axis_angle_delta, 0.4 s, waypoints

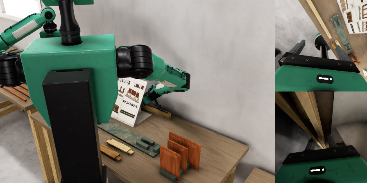R 723 -317 803, 47 42 -77, -69 73 -3, 42. L 512 176 1295, 0 0 -100, 0 -100 0, 110. Base. Camera -946 -172 1775, 89 -6 -46, -8 -100 -3

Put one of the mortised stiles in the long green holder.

right position: 0.0 0.0 0.0; rotation: -0.60 -0.46 -0.66 0.1; gripper: 0.4
left position: 0.0 0.0 0.0; rotation: -0.16 -0.98 0.10 0.1
base: 0.0 0.0 0.0
